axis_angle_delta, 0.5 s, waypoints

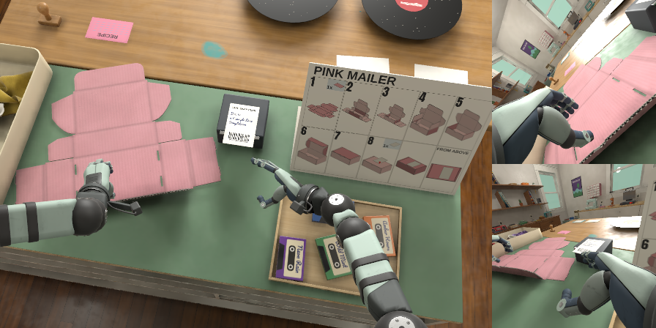R 516 -278 107, -11 84 -53, 99 10 -3, 81, tips 14 17 91, 20 112 91, 4 114 97, -13 111 92. L 549 63 93, 17 3 -99, -97 -19 -17, 44, tips 13 -11 105, 18 -68 105, 4 -68 105, -10 -68 102. Base. Camera 169 -240 1100, 38 -2 -92, -3 -100 1

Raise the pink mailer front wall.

right position: 0.1 0.0 -0.1; rotation: 0.60 0.78 0.17 0.3; thumb: -0.1 0.0 0.0; index: 0.0 0.0 0.0; middle: 0.0 -0.1 0.0; ring: 0.0 0.0 0.0
left position: 0.2 -0.1 -0.1; thumb: 0.0 0.0 0.0; index: 0.0 0.0 0.0; middle: 0.0 0.0 0.0; ring: 0.0 0.0 0.0
base: -2.1 1.4 -1.0
